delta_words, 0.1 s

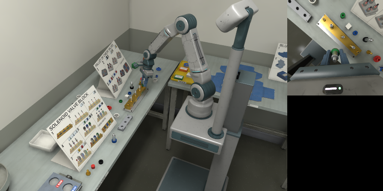R 15 995 1467, -16 98 -7, -41 0 91, 29. Base. Camera 1148, 1 60 80, 100 -1 0

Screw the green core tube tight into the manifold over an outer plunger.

R left 2 down 4 away 6 ccw 4 close 12 B500500500
